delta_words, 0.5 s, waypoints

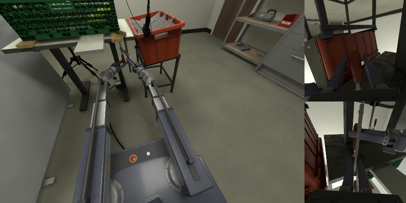R -193 400 791, -67 -24 70, -72 0 -69, 6. L -248 455 856, 45 -1 89, -89 0 45, 43. Camera 977, 0 76 65, 100 0 0

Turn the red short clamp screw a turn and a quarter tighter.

R left 1 down 1 tipaway 0 close 5 L right 1 down 1 cw 21
